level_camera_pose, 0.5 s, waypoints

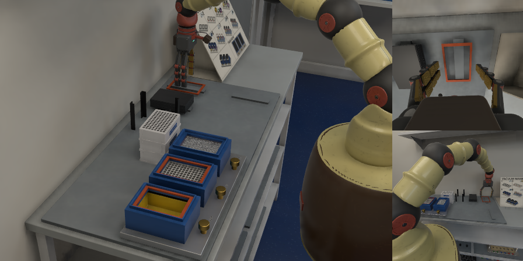R -13 830 1690, 0 100 -1, 33 1 94, 99. Base. Camera 1752, 2 53 85, 100 -3 0
R497708673500600499533501594099 B500500500

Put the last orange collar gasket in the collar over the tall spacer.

R497711674500600500533500594099
